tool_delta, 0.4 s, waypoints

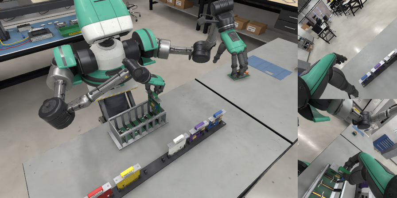R 11 583 673, 1 100 2, 82 -1 57, 9, tips 15 34 124, 24 58 126, 6 58 125, -10 43 56, -22 42 51. L 293 408 620, 0 100 0, -43 0 90, 96, tips 15 12 123, 21 -106 124, 4 -106 125, -13 -107 122, -28 -104 102. Camera 773, -2 68 74, 100 2 0

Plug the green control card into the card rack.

R499501509500500500491t503515495i498492497m500492496r500500500l501499501 L500500500
